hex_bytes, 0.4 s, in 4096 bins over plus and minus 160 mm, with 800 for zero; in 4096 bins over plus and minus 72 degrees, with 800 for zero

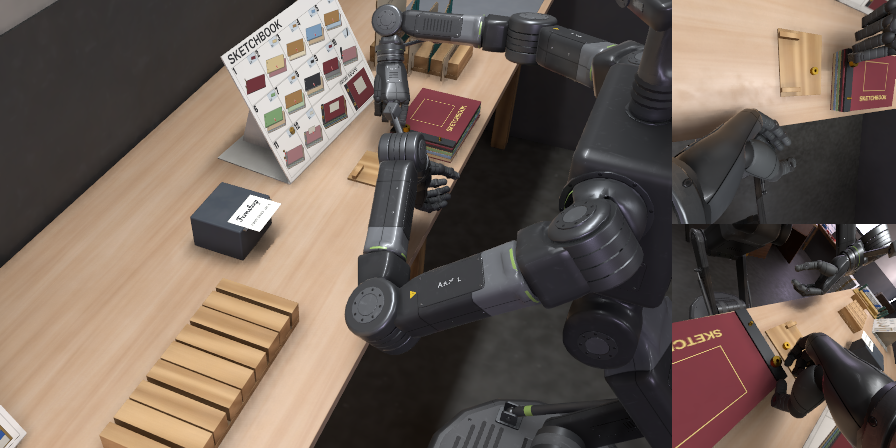R 134 964 1434, -1 100 -1, 5 -1 -100, 12, tips 17 28 106, 17 66 108, 6 43 74, -10 40 66, -21 39 60. L 216 927 1185, 83 38 41, 51 -82 -25, 18, tips 15 -30 125, 21 -64 126, 4 -63 126, -12 -64 122, -27 -66 109. Base. Camera 1016, 0 66 75, 100 0 0

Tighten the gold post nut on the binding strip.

8077FF7FA7F880070EE00800800800800800800800800800800800800800800800800804805800800800CF0800800800800800800800800800800800800800800800800800800
